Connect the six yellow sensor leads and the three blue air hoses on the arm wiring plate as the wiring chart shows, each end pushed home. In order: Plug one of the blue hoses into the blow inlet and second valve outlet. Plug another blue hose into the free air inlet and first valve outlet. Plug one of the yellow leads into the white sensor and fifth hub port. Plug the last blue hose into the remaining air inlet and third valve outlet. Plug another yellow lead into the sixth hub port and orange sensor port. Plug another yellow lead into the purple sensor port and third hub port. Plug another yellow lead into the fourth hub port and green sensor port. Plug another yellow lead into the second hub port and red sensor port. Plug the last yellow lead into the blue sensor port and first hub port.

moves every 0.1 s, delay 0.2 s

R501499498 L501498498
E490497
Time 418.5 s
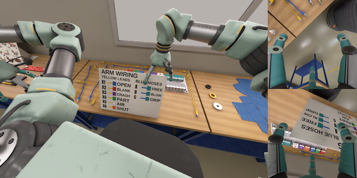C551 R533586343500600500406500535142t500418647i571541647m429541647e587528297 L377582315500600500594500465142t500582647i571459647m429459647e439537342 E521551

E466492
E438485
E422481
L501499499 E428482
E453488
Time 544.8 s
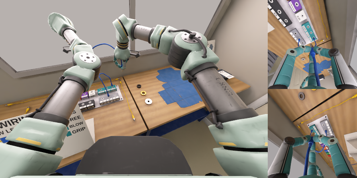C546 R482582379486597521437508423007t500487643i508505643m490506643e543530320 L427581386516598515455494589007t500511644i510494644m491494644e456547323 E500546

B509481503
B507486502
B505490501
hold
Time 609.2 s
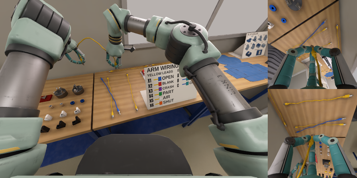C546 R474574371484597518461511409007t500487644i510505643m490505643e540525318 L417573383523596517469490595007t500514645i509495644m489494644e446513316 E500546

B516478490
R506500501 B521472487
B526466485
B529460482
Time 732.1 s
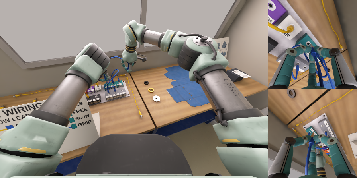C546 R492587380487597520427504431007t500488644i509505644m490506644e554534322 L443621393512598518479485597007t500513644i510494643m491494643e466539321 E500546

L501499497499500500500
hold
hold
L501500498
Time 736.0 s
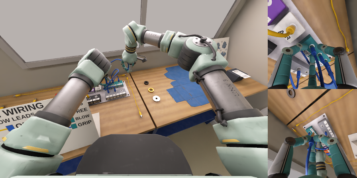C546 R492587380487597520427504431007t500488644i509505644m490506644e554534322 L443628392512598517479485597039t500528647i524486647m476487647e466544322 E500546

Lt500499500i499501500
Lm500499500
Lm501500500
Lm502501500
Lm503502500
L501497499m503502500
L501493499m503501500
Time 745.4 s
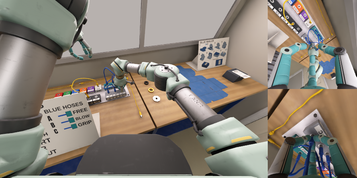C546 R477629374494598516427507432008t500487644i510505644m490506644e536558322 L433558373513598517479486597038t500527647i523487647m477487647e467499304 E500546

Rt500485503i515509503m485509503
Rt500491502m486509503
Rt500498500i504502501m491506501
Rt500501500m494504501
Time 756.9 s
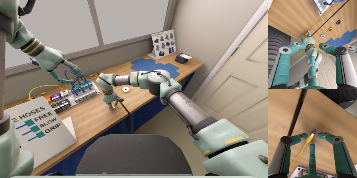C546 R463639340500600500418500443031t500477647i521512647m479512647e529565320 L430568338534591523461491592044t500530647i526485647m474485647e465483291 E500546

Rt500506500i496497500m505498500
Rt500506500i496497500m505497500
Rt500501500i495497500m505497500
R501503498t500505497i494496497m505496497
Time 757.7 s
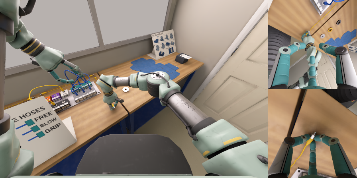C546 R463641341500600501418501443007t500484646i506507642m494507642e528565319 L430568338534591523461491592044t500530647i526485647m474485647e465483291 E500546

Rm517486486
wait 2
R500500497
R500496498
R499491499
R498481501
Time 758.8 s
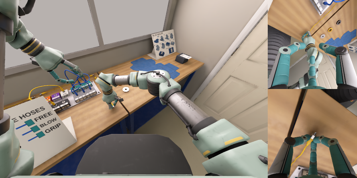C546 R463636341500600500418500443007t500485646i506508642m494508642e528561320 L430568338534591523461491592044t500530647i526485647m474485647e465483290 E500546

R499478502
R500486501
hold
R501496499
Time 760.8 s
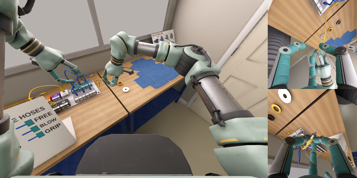C546 R468585350461592504459486410007t500485646i506508642m494508642e557540324 L430568338534591523461491592044t500530647i526485647m474485647e464483290 E500546

R512441509512482516500 L501499499
R512443508512483515500 L501501499
R511450507511485513500 L502508501
R509459506510488511500 L502517503
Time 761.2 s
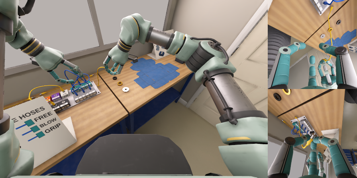C546 R471567354445583505480493402007t500485646i506508642m494508642e566536323 L430568338534591523461491592044t500530647i526485647m474485647e464483291 E500546

R506472504507492508500 L503529506
R504483502 L504540508
R502491500502498502500 L505548510
L505552510
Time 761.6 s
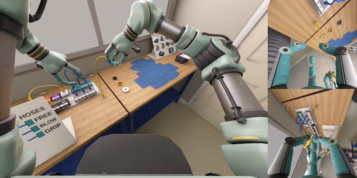C546 R473556356436577506491500400007t500485646i506508642m494508642e570535322 L431577340535591523461491592044t500530647i526485647m474485647e464487295 E500546

L505554511
L505554511
L505555511
L506554511e495539528
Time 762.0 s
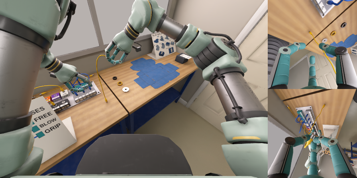C546 R474556355436577506492501400007t500485646i506508642m494508642e570535322 L433594344535591523461492592044t500530647i526485647m474485647e464497304 E500546

L506552510
L505547509
L504538507
L503527505
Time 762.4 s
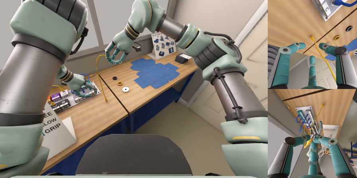C546 R474556355436577506492501400007t500485646i506508642m494508642e570535322 L434611347535591523461492592044t500530647i526485647m474485647e462509312 E500546

L502516502
hold
hold
hold
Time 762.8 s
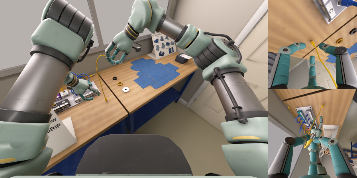C546 R474556355436577506492500400007t500485646i506508642m494508642e570535322 L435616348535591523461492592044t500530647i526485647m474485647e462514315 E500546

hold
R500499499
hold
L500498500
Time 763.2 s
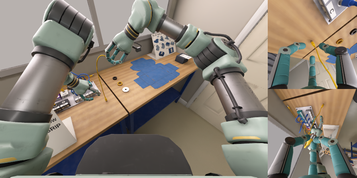C546 R473556355436577506492501400007t500485646i506508642m494508642e570535322 L435617349534591523461491592044t500530647i526485647m474485647e462514315 E500546

L500498500500501500500
hold
hold
L500499499
hold
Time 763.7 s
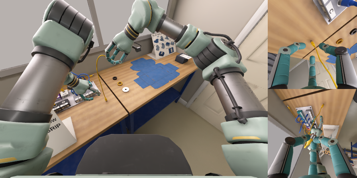C546 R473556355436577506492501400007t500485646i506508642m494508642e570535322 L435616349535591523462492592044t500530647i526485647m474485647e462515315 E500546

hold
L499499495
L499501490500498500500
L501505485498496499500
L506511482496492498500
L514518486495490497500
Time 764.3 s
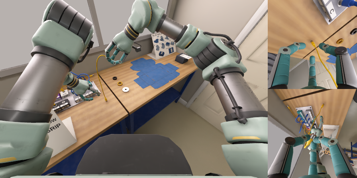C546 R473556355436577506492500400007t500485646i506508642m494508642e570535322 L434617348535591523461492592044t500530647i526485647m474485647e462514315 E500546

L521524495494490497500
L526526508496492498500
L528527519497495498500
L526526523
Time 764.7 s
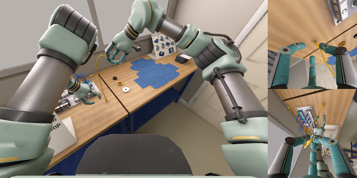C546 R473556356436577506492501400007t500485646i506508642m494508642e570535322 L438623344535591522452498588044t500530647i526485647m474485647e466520317 E500546

L522526522
L516523516e508525505
L511520510t500495500i496502500m504502500e505520504
L507513505t500488500i490506500m510506500e501514503
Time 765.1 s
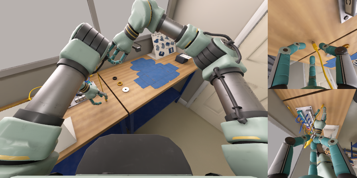C546 R473556355436577506492500400007t500485646i506508642m494508642e570535322 L446631351536591521450500586044t500530647i526485647m474485647e471528318 E500546

L504507502t500491497i489506496m511506496
Lt500497500i497501500m503502500
Lt500496499i496502499m504502499
Rt500521488m517485485 Lt500485494i483510491m517510491
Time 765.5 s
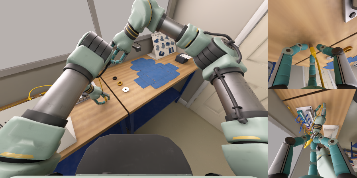C546 R473556355436577506492501400007t500485646i506508642m494508642e570535322 L448636353536591521449500586024t500520645i517490645m483490645e471531319 E500546

L500499499t500498501i499501501m501501501
Lt500495498i493504497m507504497
Lt500492496i491505495m510506495
Lt500494497i493504496m508504496
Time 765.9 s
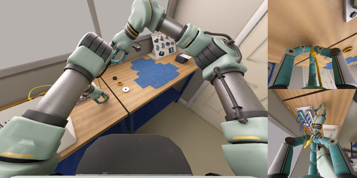C546 R473556355436577506492501400007t500485646i506508642m494508642e570534322 L448636353536591521449500586013t500515645i512493644m488493645e471531319 E500546

Lt500493497i492505496m508505496
Lt500488494i485509491m515509491
Lt500486493i483510489m517510489
Li484509490m516510490
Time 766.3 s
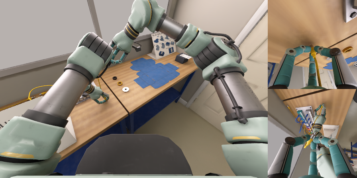C546 R473556355436577506492501400007t500485646i506508642m494508642e570535322 L448636353536591521449500586009t500514644i511494644m489494644e471531319 E500546

Lt500484491i481511487m519511487
Lt500476484i472517476m528517476
Lt500474483i471517474m530517474
hold
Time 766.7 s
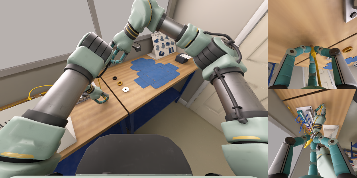C546 R473556355436577506492501400007t500485646i506508642m494508642e570535322 L448636353536591521449500586008t500513644i510494643m490494644e471531319 E500546

Lm529517474
Li471518474m529518474
hold
hold
hold
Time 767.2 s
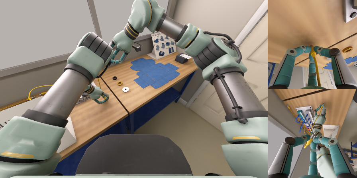C546 R473556355436577506492501400007t500485646i506508642m494508642e570535322 L448636353536591521449500586007t500512644i509494643m491494643e471531319 E500546

hold
R497506497 L497492497500500501500
R494515496 L493484496500501503500
R487531494 L487469493499502505500
R482544493 L481457490498504507500
R476557492 L476445487498505509500
R473565491e484547506 L473439486497506510500e502459484
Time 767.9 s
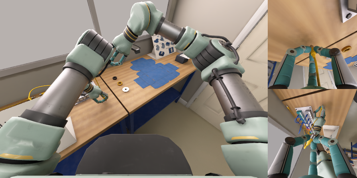C546 R471561355436577506492501400007t500485646i506508642m494508642e569539323 L446631352533592520451499587007t500512644i509494643m491494643e472526317 E500546

R471569490 L471435485497506510500
R470570489 L471434486496506510500
R469568490 L473436486496505510500e498460479
R468564491 L477439486496504509500e495460477
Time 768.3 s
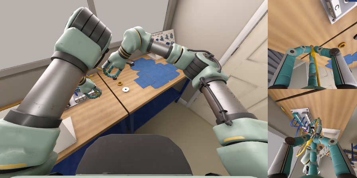C546 R462584352436577506492500400007t500485646i506508642m494508642e564553324 L436610348523596515457496590007t500512644i509494643m490494643e473513311 E500546

R468560492 L481443488495502509500e492459475
R467556492 L485446489495501508500e490461475
R466554492 L488448490495500507500e488463474
R466553493 L489450490495500507500e489466475
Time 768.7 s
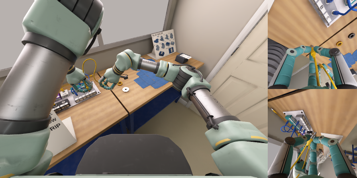C546 R453602350436577505492500400007t500485646i506508642m494508642e555566324 L430594345515598511460496592007t500512644i509494643m491494643e472499303 E500546

R465553493 L489450491495500507500e491471476
R466552493 L490450491496500507500e493476479
R467551493 L490451491496499507500e495480481
R469548493 L491454491496499506500e497485484
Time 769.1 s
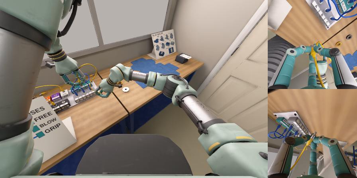C546 R442619349436577505492500400007t500485646i506508642m494508642e545576321 L426579342508600506460498592007t500512644i509494643m491494643e469488295 E500546

R474539494 L493462492496499505500
R480530495 L495470494497500504500
R488518497 L497481496
Rt500516491i487489490m514488489
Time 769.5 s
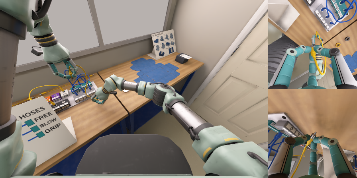C546 R432634347436577505492500400007t500485646i506508642m494508642e534584316 L423566340502600502459499591007t500512644i509494643m491494643e469484290 E500546

R499503499t500506498i495496497m505496497 L500494498
Rt500499500i501500500m499500500
Rt500498500i502501500m498501500
Rt500497499i503502500m497502500
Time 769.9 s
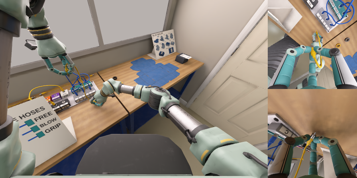C546 R430637347436577506492500400008t500484646i506508643m494508643e532585315 L422562339500600500460500592007t500512644i509494643m490494643e469483289 E500546

Rt500497499i503502500m497502500
Rt500488500i513506502m485506502
Rt500489501i515505503m485505503 L502499499
Ri514504503m487504503
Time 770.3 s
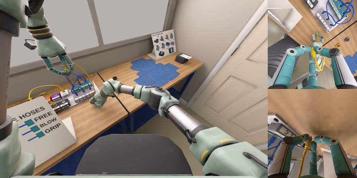C546 R430637347436577506492500400016t500480646i509510643m490510643e532585315 L422562339500600501460500592007t500512644i509494643m491494643e469483289 E500546

Rm493502502
Rt500499500i504501501m496501501
Ri504501502 Lm529519473
Ri505501502
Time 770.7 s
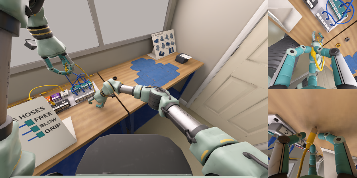C546 R430637347436577506492500400041t500470647i523514645m476515646e532585315 L422562339500600501460500592007t500512644i509494643m491494643e469483289 E500546

R503497498501499498500
R506495499502497495500i506502501
R511492499504494491500i506502501
R514489499505491486500i506502501
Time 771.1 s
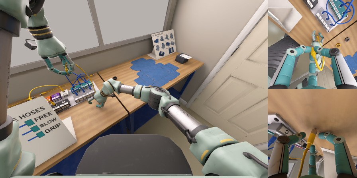C546 R430637347437577506492501400042t500470646i524515646m474515646e532584316 L422562339500600501460500592007t500512644i509494643m490494643e469483289 E500546

R517486499506490484500i503501500
R517485499505489483500i499499500
R516487500504491485500i497499499
R512489500503492488500
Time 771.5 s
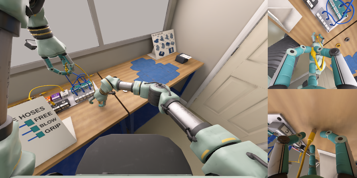C546 R434635347447585505501507400046t500470646i530516647m474515646e530576318 L422562339500600500460500592007t500512644i509494643m490494643e469483289 E500546

hold
Ri499500500
hold
R502498499
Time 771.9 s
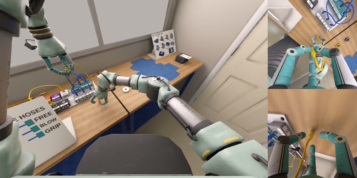C546 R438632347457590504510509401045t500470646i527516646m474515646e528570318 L422562339500600501460500592007t500512644i509494643m490494643e469483289 E500546

Li472519475
hold
hold
hold
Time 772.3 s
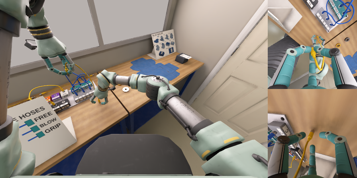C546 R438632347458591504511509401044t500470646i526516646m474515646e528570318 L422562339500600501460500592007t500512644i510494643m490494643e469483289 E500546

hold
L502498498
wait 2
R501501500500502501500
R501504502499503503500
R501508504497505504500
R501510505497506505500t500504500i497498500m503498500
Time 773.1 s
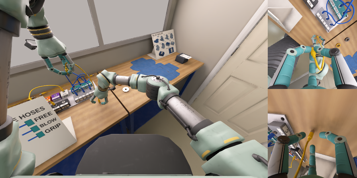C546 R438632347458591504510509401044t500470646i526516646m474515646e528571318 L422562339500600501460500592007t500512644i510494643m490494643e469483289 E500546

R501508504497506505500t500512500i490494500m509494500
R501505502t500511500m509494500
Rt500507497i490494496m510494496
Rt500502500i498499500m502499500
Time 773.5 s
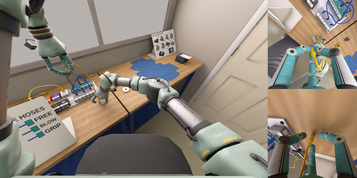C546 R438635349453588504503506400028t500479647i520511647m481511646e529574318 L422562339500600500460500592007t500512644i510494643m490494643e469483289 E500546

Rt500507497i491495496m508495496
Rt500517492i480488488m520489488
Rt500501500i498499500m502499500
Rt500506497i492495496m508496496
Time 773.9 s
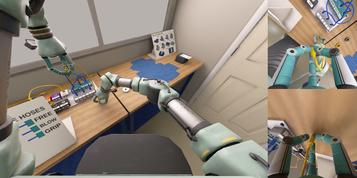C546 R438636350453588504503506400010t500486644i511506643m489506643e529575318 L422562339500600501460500592007t500512644i510494643m490494643e469483289 E500546

Rt500508496i490494494m509494495
R501498499t500511495i487492492m513492492
Rt500518490i479488485m521488485
Rt500518489i478487484m522487484
